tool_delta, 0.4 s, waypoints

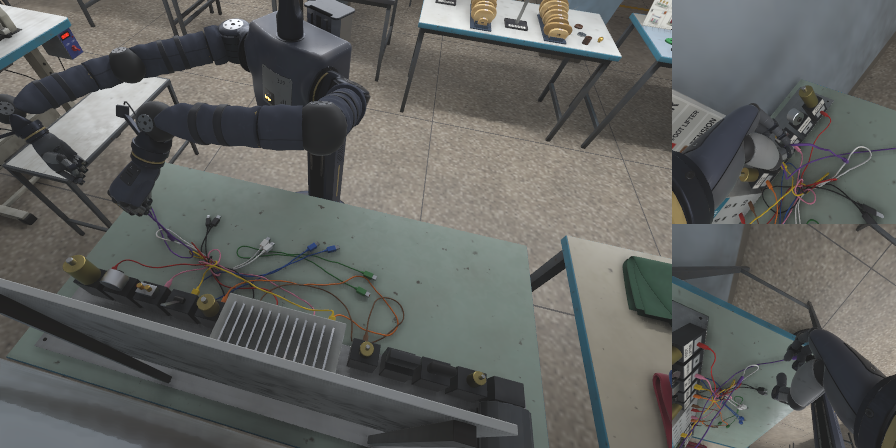R -681 709 621, 84 34 -41, -31 94 15, 10, tips 18 29 107, 18 65 108, 6 43 74, -10 41 66, -22 40 59. L -404 596 441, -7 100 6, 62 0 78, 0, tips 16 -39 123, 17 -54 124, 7 -45 63, -10 -43 56, -22 -42 51. Base. Camera 862, 4 82 57, 100 -5 0

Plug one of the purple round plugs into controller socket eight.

R500500500500500500501t500500499i500501500m500500500r500500500l500500500 L514498476500499501501t502477490i504521490m500500500r500500500l500500500 B500500500
